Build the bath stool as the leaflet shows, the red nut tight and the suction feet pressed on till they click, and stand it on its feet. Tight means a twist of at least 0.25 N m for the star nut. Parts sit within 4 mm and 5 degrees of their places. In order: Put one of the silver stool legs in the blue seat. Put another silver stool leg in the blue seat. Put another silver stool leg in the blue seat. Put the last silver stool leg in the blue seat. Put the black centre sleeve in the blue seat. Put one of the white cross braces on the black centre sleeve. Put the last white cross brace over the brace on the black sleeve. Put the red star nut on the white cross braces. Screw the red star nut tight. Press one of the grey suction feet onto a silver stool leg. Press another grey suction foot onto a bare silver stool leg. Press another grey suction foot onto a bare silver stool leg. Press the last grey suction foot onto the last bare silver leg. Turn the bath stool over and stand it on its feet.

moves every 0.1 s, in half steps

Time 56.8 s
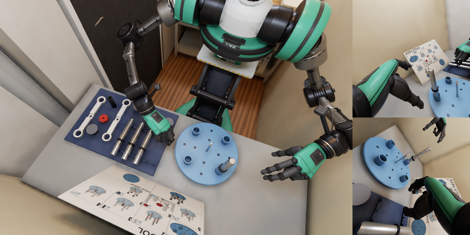C562 R490669318492593464586489451047t515516624i524578625m507578625r490540566l478539559e454634426 L583635286441581500562545564096t515512623i524395624m506394625r490460566l478461560e661651363

R426528532484480526500
R436524527489482522500
R451518521493486518500
R471510512
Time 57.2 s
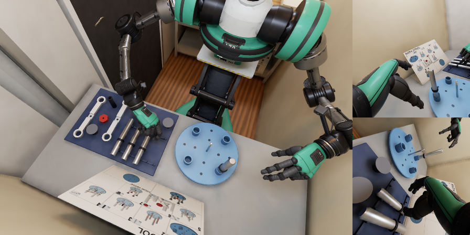C562 R477674324482587454593499463047t515516624i524578625m507578625r490540566l478539559e452631435 L583635286441581500562545564096t515512623i524395624m506394625r490460566l478461560e661651363

hold
R500498500500500500500
hold
hold
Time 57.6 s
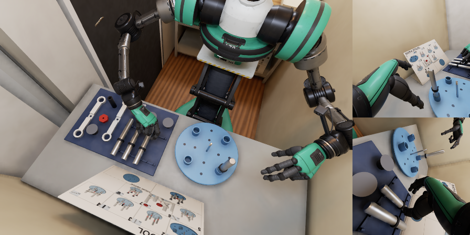C562 R475674324482586453593500464047t515516624i524578625m507578625r490540566l478539559e452630435 L583635286441581500562545564096t515512623i524395624m506394625r490460566l478461560e661651363

hold
hold
R498520496
R496540492t500506500i500497500m499498500r500500499
R496550492t500502500i500498500r500501500
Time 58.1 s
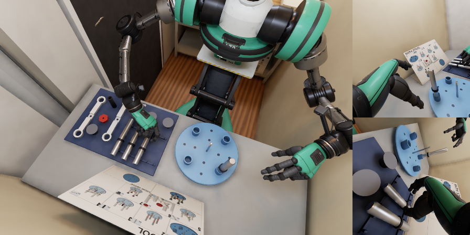C562 R475679323482587453593500464044t516518624i524577625m506577625r490540566l478539559e453632434 L583635286441581500562545564096t515512623i524395624m506394625r490460566l478461560e661651363

R496548492t500504500r500501500
R498544493t500510499i499495500m500495500r500500498l501500498
R498538496t500501500i500499500m500500501r500499500l501500500
R500522497t499497500m500500501
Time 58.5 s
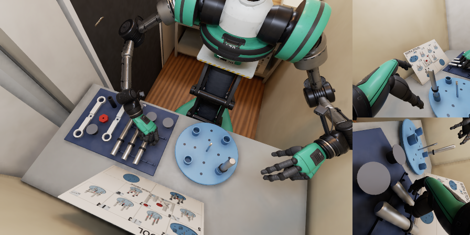C562 R474688322482587453593500464036t516523624i523574625m506575625r490540565l479539559e455636433 L583635286441581500562545564096t515512623i524395624m506394625r490460566l478461560e661651363

hold
R500500500l500500501
hold
Rt500502500i500498500m500497499
Rt500508500i500492500m500491499
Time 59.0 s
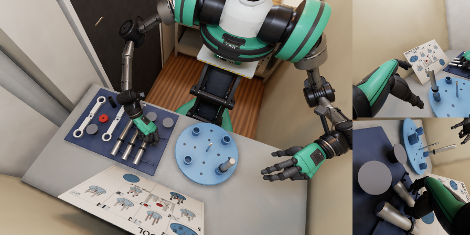C562 R474689322482586453593500464039t515519624i524574625m506574625r490540566l479539560e455636433 L583635286441581500562545564096t515512623i524395624m506394625r490460566l478461560e661651363

Rt500511500i500489500m500488500
Rt500510500i500489500m500490500
Rt500501500i499500500m501500500
Rt501507498i499498499m500498498r500501498l500500498
Rt502515496i499495498m500495497r500500497
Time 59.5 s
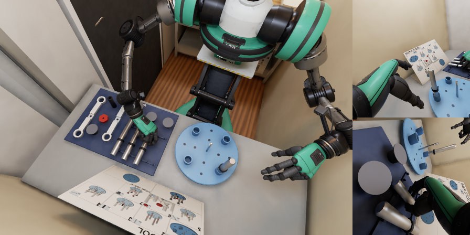C562 R474689322482586453593500464023t515528624i523566625m506565625r490540565l479539559e455636433 L583635286441581500562545564096t515512623i524395624m506394625r490460566l478461560e661651363

Rt502518495i499492498m500492497r500500497l501500497
R500496500m500493498r500500497
R502478501t502517495i499491498m500492498r500500497l501500498e490486499
R502456501r500500497l500500498
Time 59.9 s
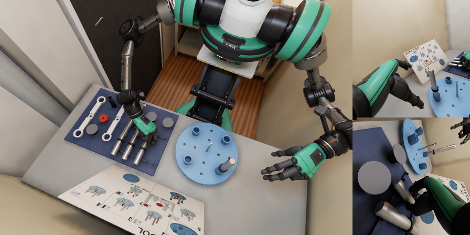C562 R474687322482587453593500464019t515530624i523565625m507564624r490540562l479539556e454635433 L583635286441581500562545565096t515512623i524395624m506394625r490460566l478461560e661651363

R500442500i499490497m499491497r500500497l500500498 L500498500
R501436498501500498500t501518494i499490497l500500498
R508430499506504490500r500501497l500501498
R516424500511510481500
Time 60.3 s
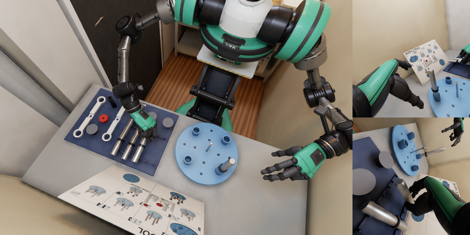C562 R475674322484588455593498463018t515530624i524564625m506562624r490540559l479540554e452631432 L583635286441581500562545564096t515512623i524395624m506394625r490460566l478461560e661651363

R528424500516516474500l500501498
R541432501520518473500
R553440503522516471500r499501499l500501498
R558446502522516471500
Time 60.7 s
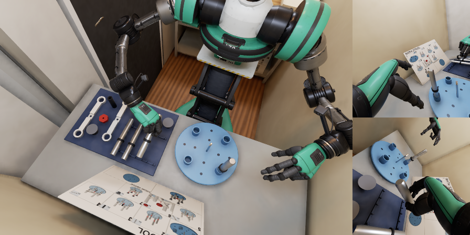C562 R484660322497595469586486451018t515530624i524564625m506562624r490541557l478541552e451629428 L583635286441581500562545564096t515512623i524395624m506394625r490460566l478461560e661651363

R564450502520516473500
R570454501520516473500r500502499
R574456502522518471500
R577458502522518471500
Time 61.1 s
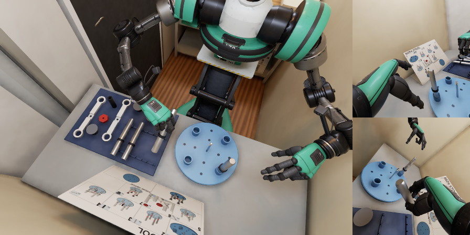C562 R499650323514597483575478438018t515530624i524564625m506563624r490543556l478542551e452629422 L583635286441581500562545565096t515512623i524395624m506394625r490460566l478461560e661651363

R580460502522516471500e507500470
R582462502522516471500
R585462501523516472500
R587466500523516472500
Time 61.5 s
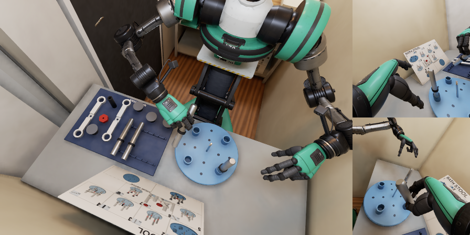C562 R517641324533594496562475425018t515530624i524564625m506563624r490543556l478542551e455630415 L583635286441581500562545564096t515512623i524395624m506394625r490460566l478461560e661651363

R587468500522518474500
R587472500522518474500
R589476499522518474500
R588480498523518472500
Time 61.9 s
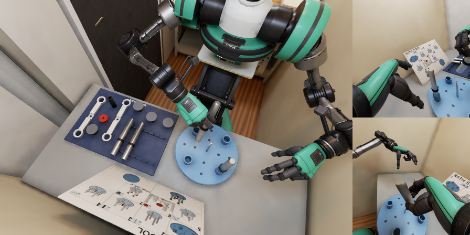C562 R537635323551586506547478414018t515530624i524564625m506563624r490543556l478542551e459633407 L583635286441581500562545564096t515512623i524395624m506394625r490460566l478461560e661651363

R584488500523518472500
R579496499523518475500
R572508498523518475500
R564520496523518475500
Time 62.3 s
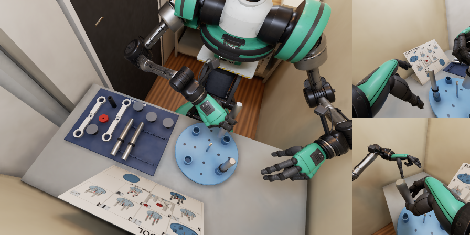C562 R555634323567573512531487406018t515530624i524564625m506563624r490543556l478542551e466637401 L583635286441581500562545565096t515512623i524395624m506394625r490460566l478461560e661651363

R551542499523518475500
R537556497524518478500
R521560500519514484500
R507550501511508491500
